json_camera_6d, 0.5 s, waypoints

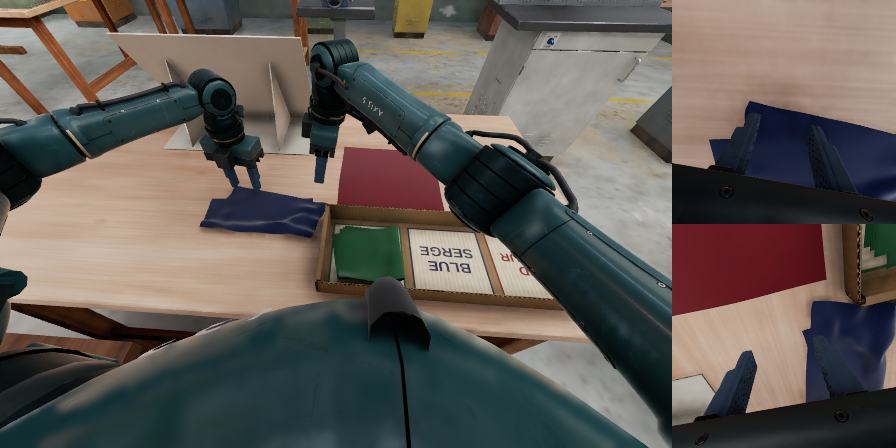R -32 -125 560, -14 60 79, -9 78 -62, 56. L -213 -96 598, -1 62 79, 97 20 -15, 46. Base. Head 10 52. Camera 442, 0 -62 -79
{"right": {"position": [-0.032, -0.125, 0.560], "rotation": [0.986, 0.157, 0.057, -0.089, 0.783, -0.615], "gripper": 0.056}, "left": {"position": [-0.213, -0.096, 0.598], "rotation": [0.247, -0.762, 0.599, 0.969, 0.199, -0.147], "gripper": 0.046}, "base": [0.000, 0.000, 0.000], "head": [0.175, 0.907]}

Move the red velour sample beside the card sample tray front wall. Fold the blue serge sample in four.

{"right": {"position": [-0.032, -0.125, 0.560], "rotation": [0.986, 0.157, 0.057, -0.089, 0.783, -0.615], "gripper": 0.056}, "left": {"position": [-0.210, -0.089, 0.613], "rotation": [0.242, -0.765, 0.597, 0.970, 0.189, -0.151], "gripper": 0.046}, "base": [0.000, 0.000, 0.000], "head": [0.173, 0.907]}
